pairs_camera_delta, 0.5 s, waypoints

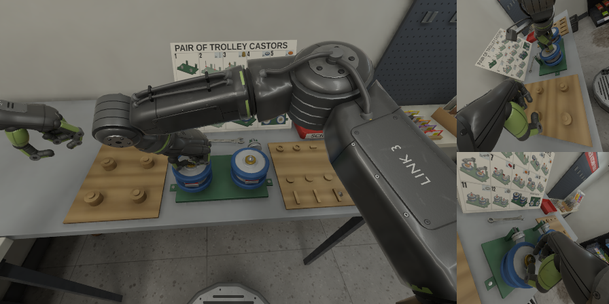R -90 28 489, 0 66 75, 81 -44 39, 10, tips 17 29 106, 18 65 107, 6 43 74, -10 40 64, -22 39 59. L -366 0 431, 0 66 75, -83 42 -36, 13, tips 18 -27 106, 17 -67 107, 6 -44 75, -10 -40 66, -22 -39 59. Base. Head 0 48. Camera 489, 0 -67 -74

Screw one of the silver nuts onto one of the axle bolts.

R: position x=-1 y=-1 z=+1 rotation rx=+0.2 ry=-19.5 rz=-22.2 grip=-7 thumb thumb_x=+0 thumb_y=+5 thumb_z=+0 index index_x=+0 index_y=-5 index_z=+0 middle middle_x=+0 middle_y=+0 middle_z=+0 ring ring_x=+0 ring_y=+0 ring_z=+1 little little_x=+1 little_y=+0 little_z=-1 | L: position x=+0 y=+0 z=+0 rotation rx=+0.0 ry=-0.1 rz=+0.1 grip=-1 thumb thumb_x=+0 thumb_y=+0 thumb_z=+0 index index_x=+0 index_y=-1 index_z=+0 middle middle_x=+0 middle_y=+0 middle_z=+1 ring ring_x=+0 ring_y=+0 ring_z=+0 little little_x=+0 little_y=+0 little_z=+0 | base forward=+0 left=+0 turn_left=+0.0 | head pan=+0.2 tilt=-0.1
